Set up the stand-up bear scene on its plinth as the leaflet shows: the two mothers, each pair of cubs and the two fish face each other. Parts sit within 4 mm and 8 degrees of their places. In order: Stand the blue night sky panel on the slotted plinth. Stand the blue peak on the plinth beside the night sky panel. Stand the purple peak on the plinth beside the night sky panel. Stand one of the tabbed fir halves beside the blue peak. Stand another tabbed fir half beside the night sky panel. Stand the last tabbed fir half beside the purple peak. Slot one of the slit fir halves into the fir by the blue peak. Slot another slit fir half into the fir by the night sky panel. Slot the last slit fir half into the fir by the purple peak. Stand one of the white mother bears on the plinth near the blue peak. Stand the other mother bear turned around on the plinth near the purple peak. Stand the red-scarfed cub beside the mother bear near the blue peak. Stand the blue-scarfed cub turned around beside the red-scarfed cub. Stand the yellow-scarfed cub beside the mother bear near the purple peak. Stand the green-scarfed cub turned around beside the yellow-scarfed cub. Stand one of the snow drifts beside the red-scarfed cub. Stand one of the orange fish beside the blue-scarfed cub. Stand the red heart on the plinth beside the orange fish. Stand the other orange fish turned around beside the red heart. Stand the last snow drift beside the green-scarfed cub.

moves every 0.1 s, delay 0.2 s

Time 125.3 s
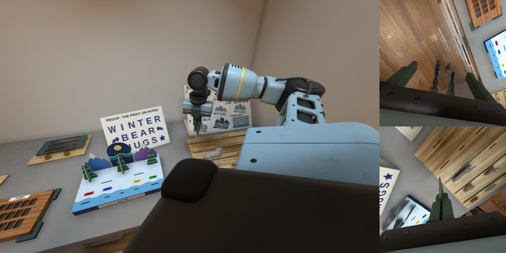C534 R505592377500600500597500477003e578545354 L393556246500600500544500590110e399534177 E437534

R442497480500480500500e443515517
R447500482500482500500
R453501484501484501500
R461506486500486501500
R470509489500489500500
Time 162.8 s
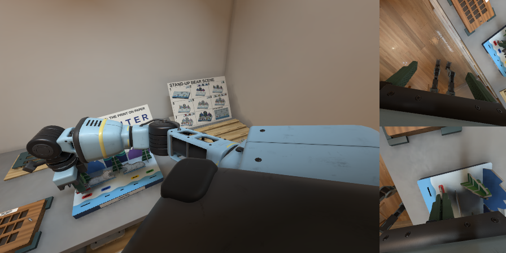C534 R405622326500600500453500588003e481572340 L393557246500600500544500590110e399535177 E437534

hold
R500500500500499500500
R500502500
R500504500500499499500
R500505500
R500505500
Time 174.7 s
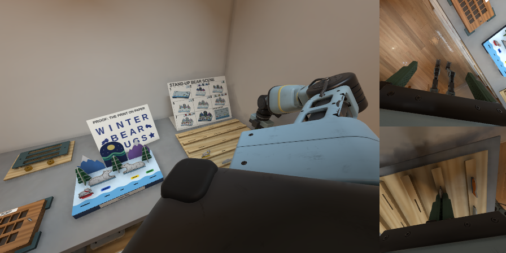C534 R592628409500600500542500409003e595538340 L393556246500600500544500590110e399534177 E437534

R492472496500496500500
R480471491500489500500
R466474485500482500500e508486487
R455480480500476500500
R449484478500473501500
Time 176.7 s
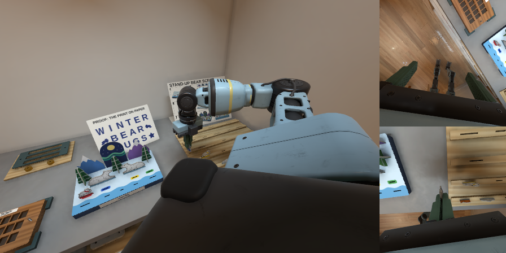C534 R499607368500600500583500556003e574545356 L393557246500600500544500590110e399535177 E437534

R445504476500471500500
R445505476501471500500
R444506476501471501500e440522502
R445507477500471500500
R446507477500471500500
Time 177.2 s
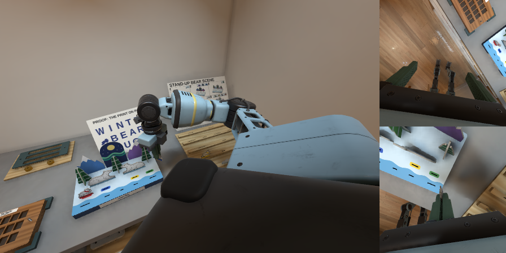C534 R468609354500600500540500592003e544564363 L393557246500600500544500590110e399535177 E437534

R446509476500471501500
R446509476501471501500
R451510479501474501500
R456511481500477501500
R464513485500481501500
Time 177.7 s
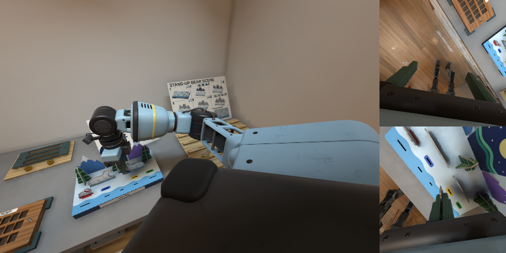C534 R435614340501600500480500598003e512572358 L393557246500600500544500590110e399535177 E437534

R471514488500484501500
R481514493500490501500
R491514497
R497510499500499500500
hold
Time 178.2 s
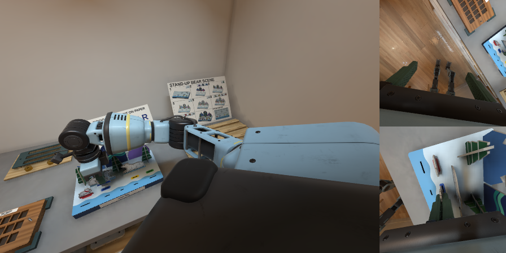C534 R419621333500600500453500588003e494574350 L393557246500600500544500590110e399535177 E437534

hold
hold
R500502500
R500504501500500501500
R500506501
R500506500
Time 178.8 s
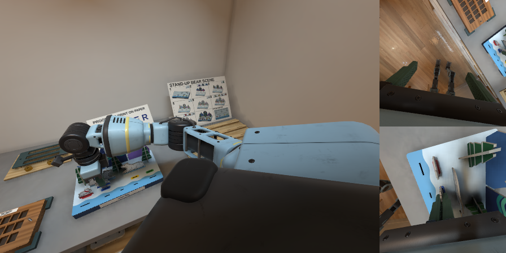C534 R419623333500600500453500588003e494575349 L393557246500600500544500590110e399535177 E437534

R500506500
R500505500
R500505500e500498501
R500506500
R500506501
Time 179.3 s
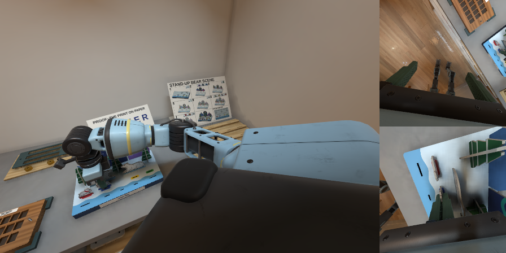C534 R419626333499600500452500588003e494577349 L393557246500600500544500590110e399535177 E437534

R500505501
hold
hold
R500501501
hold
hold
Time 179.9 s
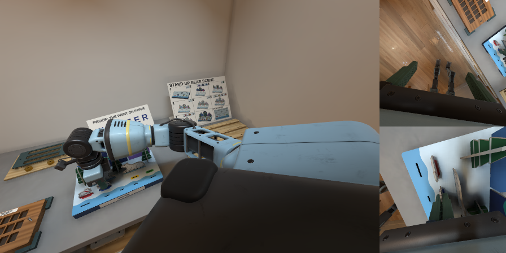C534 R419627333500600500452500588003e494576349 L393557246500600500544500590110e399535177 E437534

hold
R500500500
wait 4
R500500500500500500517
hold
hold
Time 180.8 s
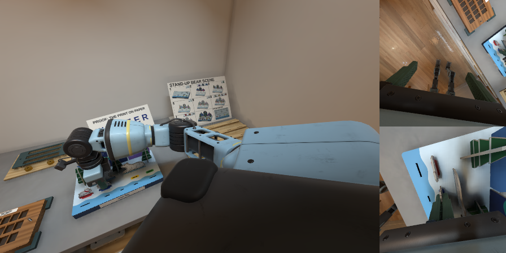C534 R419627333499600500452500588003e495576349 L393557246500600500544500590110e399535177 E437534

hold
R500497500
R500491500
R500481500
R500471500
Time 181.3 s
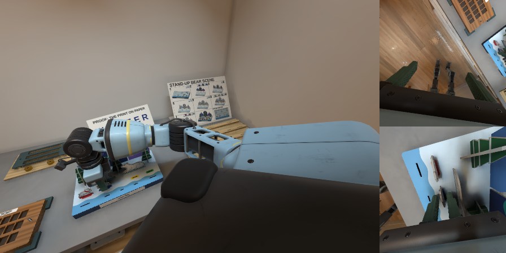C534 R419627333500600500452500588020e495576349 L393557246500600500544500590110e399535177 E437534

R508466504
R522467509
R536474514
R545483518
R550491520500501499500
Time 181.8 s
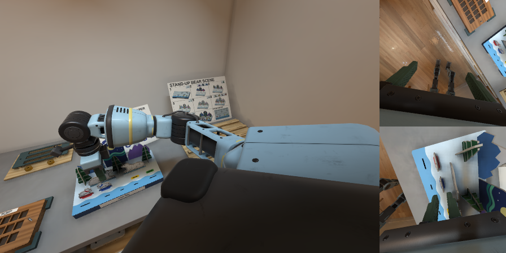C534 R422614334499600500452500588020e498570353 L393557246500600500544500590110e399535177 E437534

R551494521
R551497521500501499500e554489514
R551498521
R551500521499501500500
R551501521499501500500
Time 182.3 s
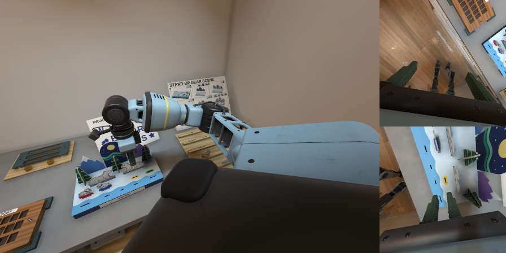C534 R450606346499600501454499589020e524566362 L393557246500600500544500590110e399535177 E437534

R551502521
R550502521500501499500
R550503521
R551504521500501500500
R551506521500502500500
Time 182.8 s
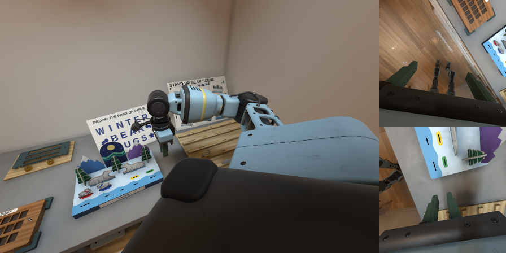C534 R477606358500600500455499589020e554557363 L393557246500600500544500590110e399535177 E437534

R550507520
R548509520500501500500e536475478
R545510519
R540512517500501500500
R532515514
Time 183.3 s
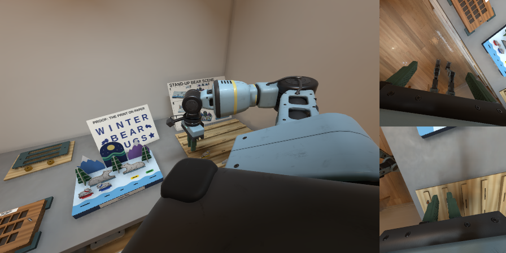C534 R502609368500600500457500590020e579541352 L393557246500600500544500590110e399535177 E437534

R522515510
R512515505
R504511502
R501505500
R500501500
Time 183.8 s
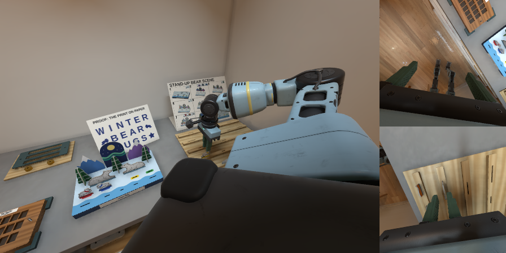C534 R520618376500600500457500590020e587536346 L393557246500600500544500590110e399535177 E437534

hold
hold
R499510502500501500500
R498520503
R499521503
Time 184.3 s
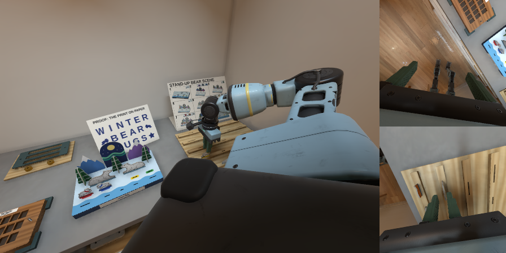C534 R520619376500600500458500591020e586536347 L393557246500600500544500590110e399535177 E437534

R500516501
R500510500
R500505500
hold
R500501500
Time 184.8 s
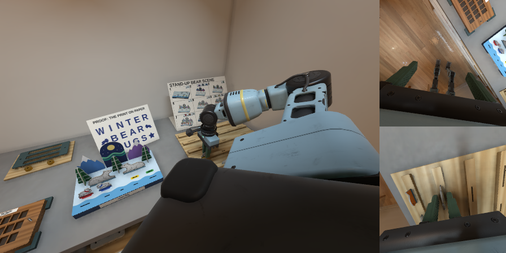C534 R520628377500600500458500591020e584538349 L393557246500600500544500590110e399535177 E437534

R500500500500500500481
hold
hold
hold
R500499500
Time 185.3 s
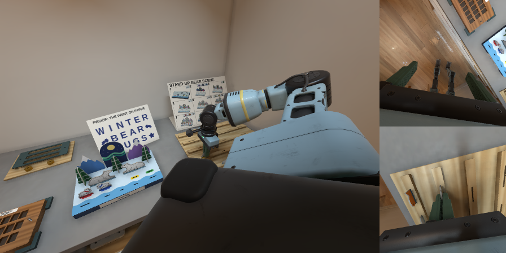C534 R520628377500600500458500591003e583538349 L393557246500600500544500590110e399535177 E437534

R500493500
R499486500
R495479498
R488475495
R476477490
R464482486499499500500
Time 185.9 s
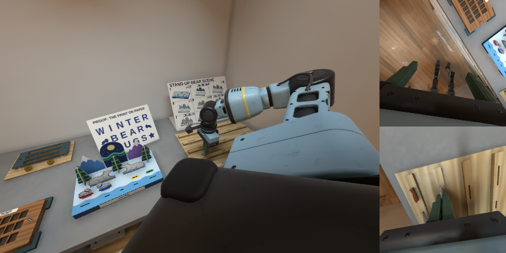C534 R519623377500600500458499591003e584537348 L393557246500600500544500590110e399535177 E437534

R456487483
R454490482500499500500
R453493482500498500500
R453495482500498500500
R453497481
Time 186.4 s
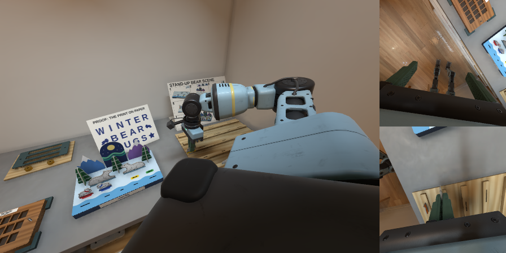C534 R500613369500600500457500590003e575545355 L393557246500600500544500590110e399535177 E437534

R452498481500499500500
R452500481500498500500e450524510
R453502482e450519506
R453504482500499500500e450518503
R453506482500499500500
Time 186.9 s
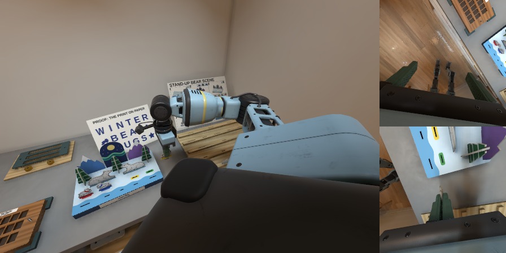C534 R474612358500600500455500589003e551560363 L393557246500600500544500590110e399535177 E437534

R457509483
R461510485501499501500
R469514488
R478515491500499500500
R488516495
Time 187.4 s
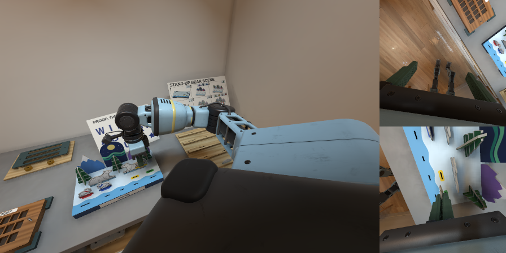C534 R452614349500600500454500589003e525569362 L393556246500600500544500590110e399534177 E437534

R495514499
R499508500
hold
hold
hold
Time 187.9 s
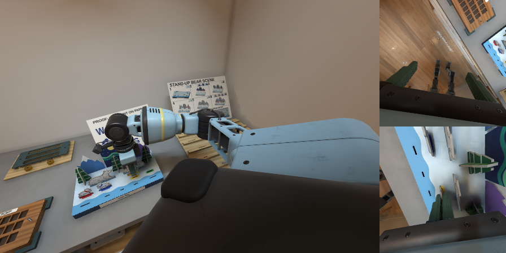C534 R443622346500600500453500588003e519573360 L393556246500600500544500590110e399534177 E437534

R500501500
R501503501
R501505501
R500506500
R500506500
R500506500
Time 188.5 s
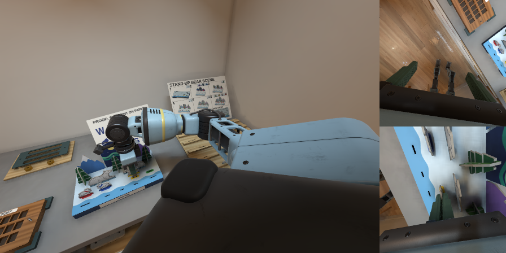C534 R443623346500600500453500588003e519573360 L393556246500600500544500590110e399534177 E437534

R500506500
R500508500
R500510500500500500500
R499500501
hold
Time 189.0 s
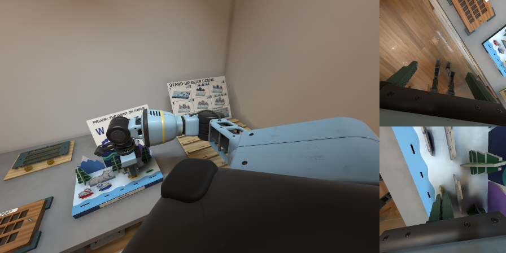C534 R443625347500600500453500588003e519574360 L393556246500600500544500590110e399535177 E437534

R499496500
hold
hold
hold
hold
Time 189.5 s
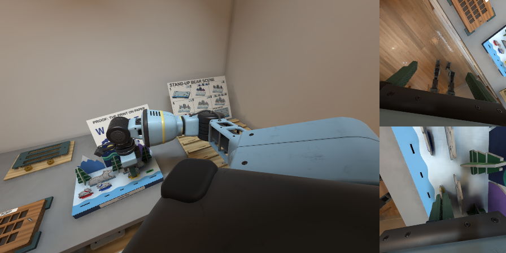C534 R443625346500600500453500588003e519574360 L393556246500600500544500590110e399534177 E437534

R500501500
R500504500
R500506500
R500507500
R499505500
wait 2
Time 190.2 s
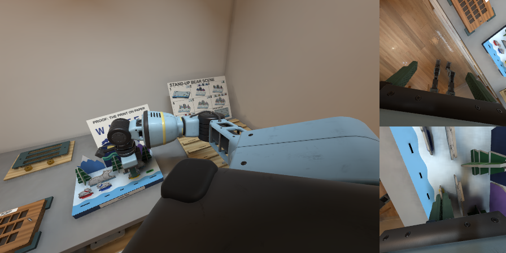C534 R443627346500600500453500588003e519575360 L393556246500600500544500590110e399534177 E437534

R499501500
hold
hold
hold
hold
R500500500
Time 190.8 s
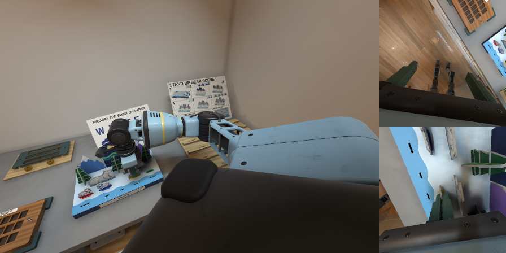C534 R443627346500600500452500588003e519575359 L393556246500600500544500590110e399535177 E437534

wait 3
R499500500500500500517
hold
R500500500
hold
R501498500
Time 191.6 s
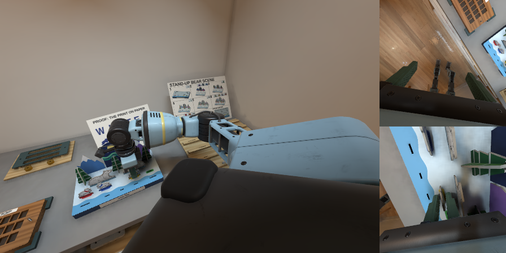C534 R443627346500600500452500588020e519575359 L393556246500600500544500590110e399534177 E437534

R500493500
R500484500
R500474500
R505468502500503500500
R518467507500512500500
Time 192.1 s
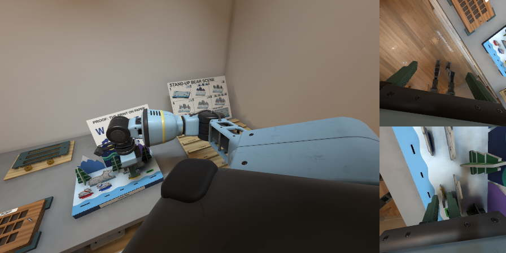C534 R443623346500600500452500588020e519573360 L393556246500600500544500590110e399534177 E437534

R532471513500523500500
R543481518500531500500
R549490520500536499500
R551494521499538499500
R551495521499538500500
